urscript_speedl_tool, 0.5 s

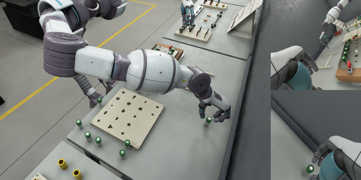R 330 639 466, 0 100 0, 98 0 -19, 35, tips 21 30 153, 34 85 155, 9 86 154. L 356 538 1198, 7 91 -40, -15 41 90, 50, tips 21 -23 154, 30 -93 154, 6 -93 154. Base. Camera 1567, 0 71 70, 100 0 0

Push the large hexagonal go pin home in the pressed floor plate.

speedl(in_tool([0.012, 0.007, 0.044, 0.00, 0.00, 0.00]), a=5) # right
rq_move(216) # right
set_thumb([0.000, 0.019, 0.000]) # right
set_index([0.000, -0.021, 0.000]) # right
set_middle([0.000, -0.016, 0.000]) # right
speedl(in_tool([0.000, 0.000, 0.000, 0.00, 0.00, 0.00]), a=5) # left
rq_move(149) # left
set_thumb([0.000, 0.000, 0.000]) # left
set_index([0.000, 0.000, 0.000]) # left
set_middle([0.000, 0.000, 0.000]) # left
set_base([0.000, 0.000, 0.000])
